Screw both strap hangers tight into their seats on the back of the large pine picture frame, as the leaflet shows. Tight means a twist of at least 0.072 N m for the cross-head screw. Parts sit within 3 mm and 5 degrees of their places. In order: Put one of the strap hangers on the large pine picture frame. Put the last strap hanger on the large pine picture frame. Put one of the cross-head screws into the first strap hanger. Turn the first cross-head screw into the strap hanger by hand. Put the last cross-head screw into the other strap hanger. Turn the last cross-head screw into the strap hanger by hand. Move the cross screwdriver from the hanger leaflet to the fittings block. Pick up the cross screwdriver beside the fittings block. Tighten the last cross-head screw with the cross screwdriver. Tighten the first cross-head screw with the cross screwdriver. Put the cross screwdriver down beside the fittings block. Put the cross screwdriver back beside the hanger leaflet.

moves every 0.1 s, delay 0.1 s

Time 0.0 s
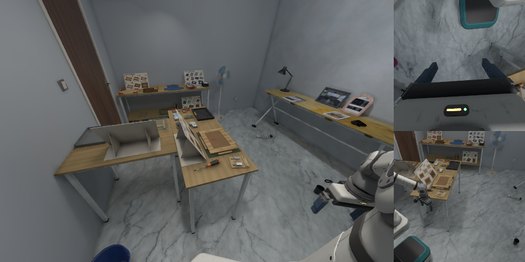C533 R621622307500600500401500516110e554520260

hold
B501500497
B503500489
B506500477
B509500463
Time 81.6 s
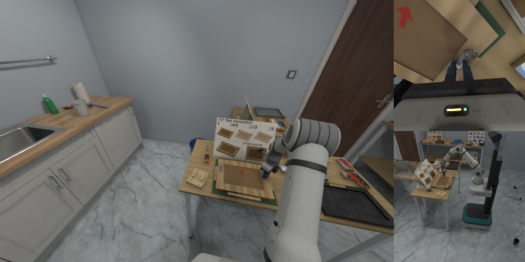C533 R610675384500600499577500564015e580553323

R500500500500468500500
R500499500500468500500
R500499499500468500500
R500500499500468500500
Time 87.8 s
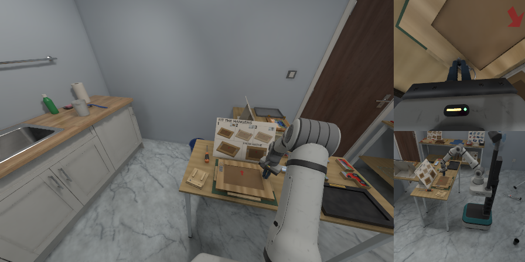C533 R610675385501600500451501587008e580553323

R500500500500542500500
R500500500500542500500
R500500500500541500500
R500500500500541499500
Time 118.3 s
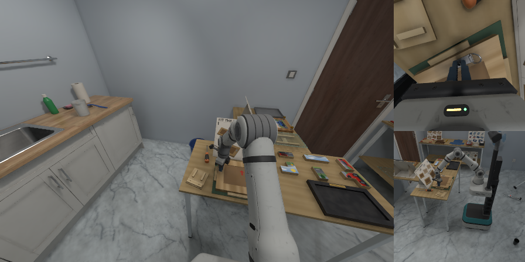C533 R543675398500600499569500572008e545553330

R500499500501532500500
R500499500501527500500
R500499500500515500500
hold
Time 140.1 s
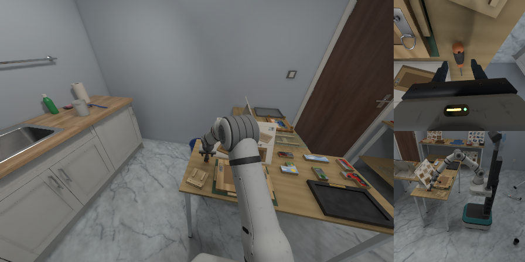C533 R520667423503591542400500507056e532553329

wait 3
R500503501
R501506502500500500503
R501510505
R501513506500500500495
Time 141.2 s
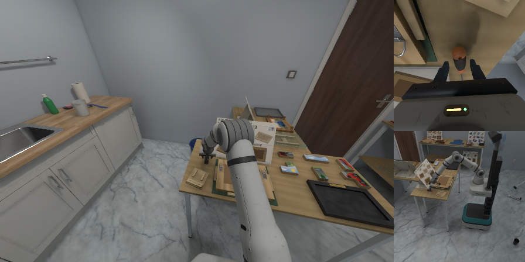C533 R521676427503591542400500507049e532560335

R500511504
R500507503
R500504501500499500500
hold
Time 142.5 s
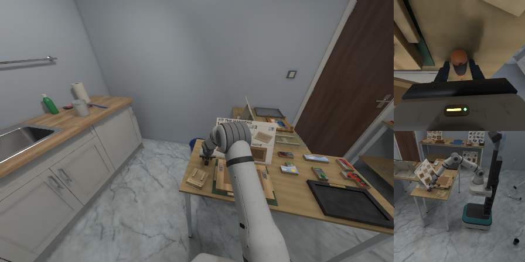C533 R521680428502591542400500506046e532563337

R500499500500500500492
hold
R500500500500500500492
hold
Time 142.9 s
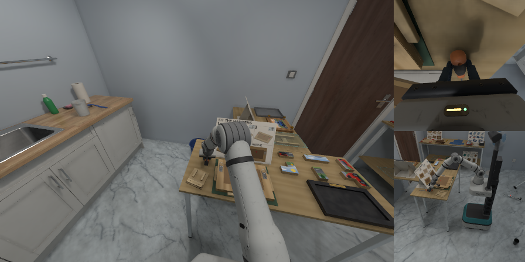C533 R521680428502591542400500506033e532563337

R500500500500500500492
hold
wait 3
R501497500
R501493499
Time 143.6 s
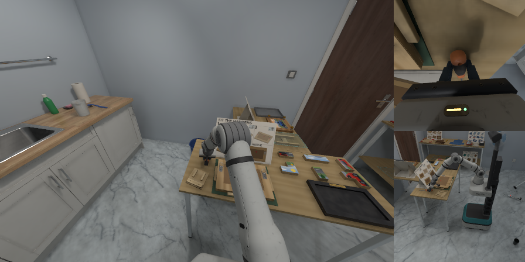C533 R521680428502591542400500506033e532563337

R500487499
R499482499
R499477499
R497475498
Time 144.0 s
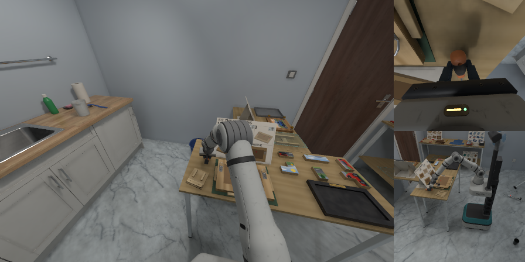C533 R521673428502591542400500506033e532559334

R491484491500499503500
R484496484499498506500
R481502479499498507500
R481500478500498506500
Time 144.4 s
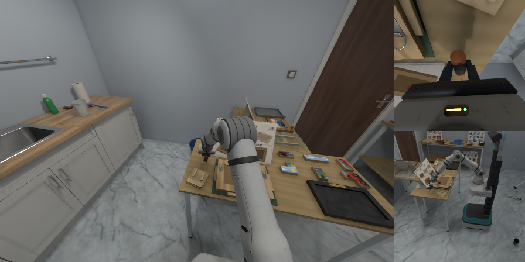C533 R516670423497591541400495504033e532554330

R482499478500498506500
R484500479500498506500
R486501480501499505500
R488501480501500504500
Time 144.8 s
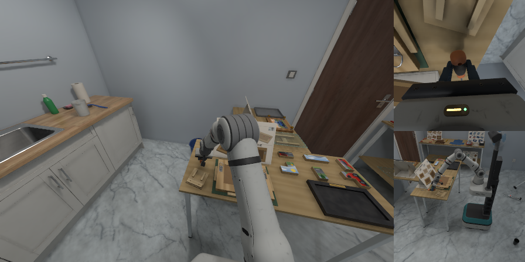C533 R509670414488590541401486502033e531550326

R490499479501500503500
R492498479501500503500
R493498479501501503500
R495499478501502502500
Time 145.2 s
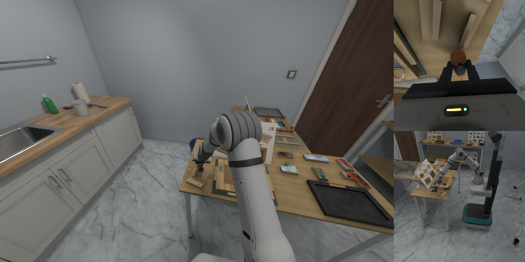C533 R505669406484589543402481502033e530546322

R497499478501502501500
R499499478501502500500
R502499478501502499500
R504501477501503499500
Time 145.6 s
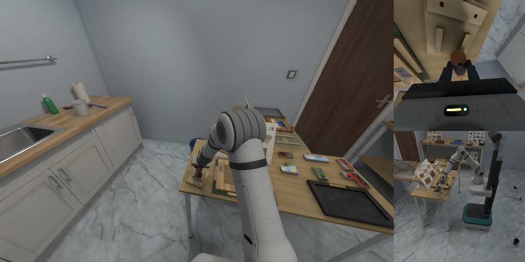C533 R505669396485588545402481505033e529542317

R506501476501503499500
R507502476500503498500
R508502475500503497500
R510502473499504496500
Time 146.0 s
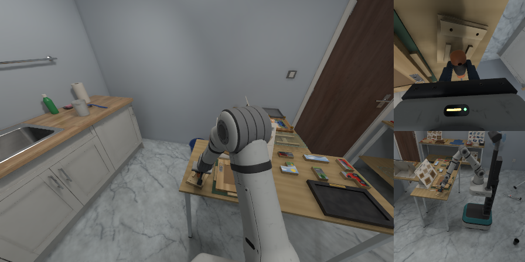C533 R507670386489588546402483509033e529539312

R512502472499504495500
R513502472498504494500
R515503472498504494500
R517502470498504494500
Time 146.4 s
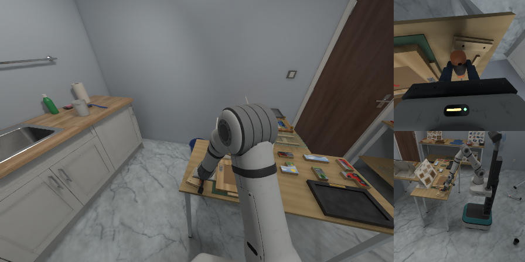C533 R512671375497589545402490514033e528536307

R519502468497504493500
R519503470497504493500
R511509481
R503513492
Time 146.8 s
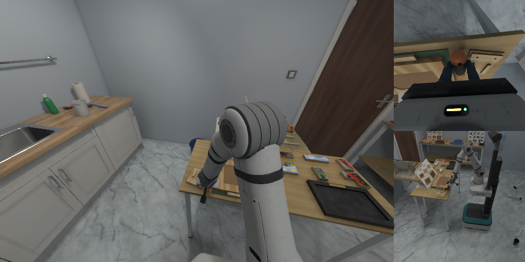C533 R520672363508590542402499520033e528534305

R500510499499500499500
R499504500
hold
hold
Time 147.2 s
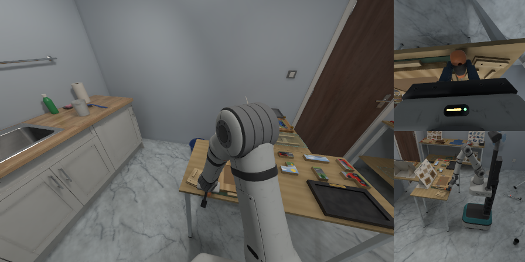C533 R520675363509591541402500520033e527536307

hold
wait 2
R501500500
R501502500
R501504499
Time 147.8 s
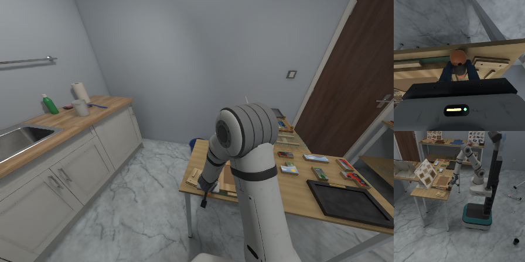C533 R520676363509591541402500520033e527536307

R500506500
R500506500
R500505500
R500504500
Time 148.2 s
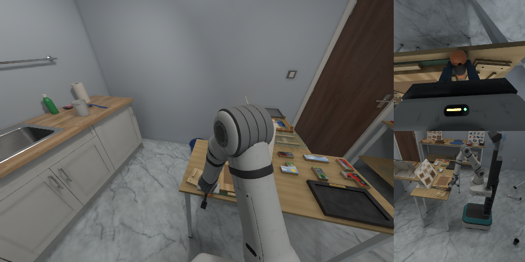C533 R520678363509591541402500520033e526538309

R500503499
R500502499
R500501500
hold
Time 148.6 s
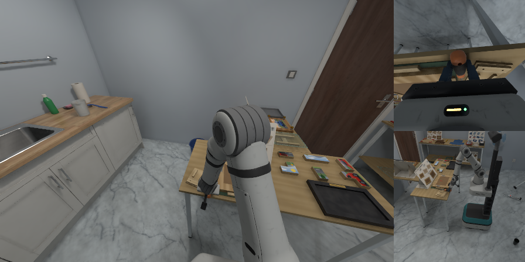C533 R520679362509591541402500520033e526538310

R500500500
R500500499
R500501499
hold
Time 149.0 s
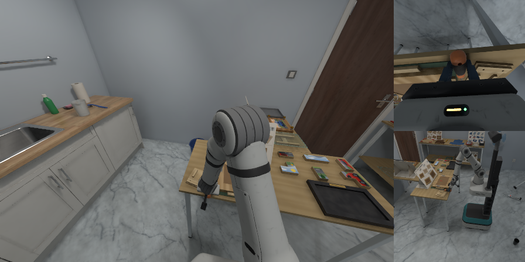C533 R520680362509591541402500520033e526539311

hold
R500500500
hold
hold
hold
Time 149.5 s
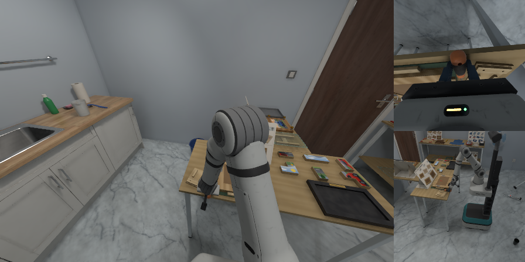C533 R520680362509591541402500520033e526539311

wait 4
R500500500500500500514
R500500500500500500508
hold
hold
hold
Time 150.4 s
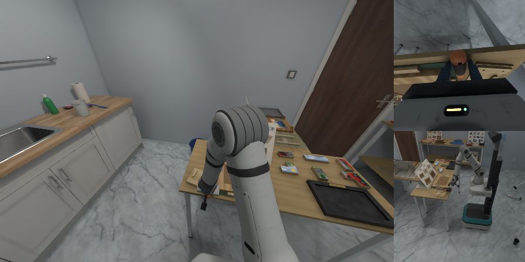C533 R520680362509591541402500520041e526539311

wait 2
R500499500502500500500
R500499500503500500500
R500499499505500499500
R500499500507500498500
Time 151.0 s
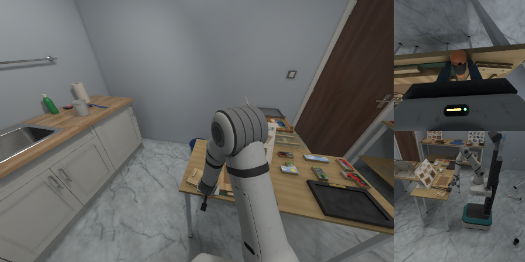C533 R520680362509589545402500520041e525539311

R500498500509500498500
R499498500510500498500
R500498500511500498500
R500498501512500498500
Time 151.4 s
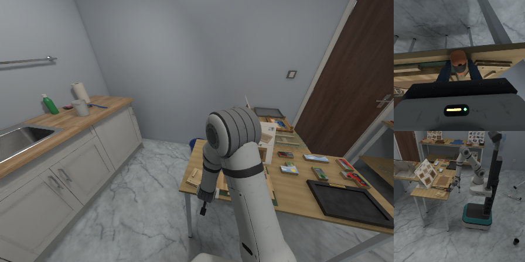C533 R520679362512581557402500520041e521541312

R500498501512500498500
R500499501512500497500
R500499501511500497500
R501499501511500497500
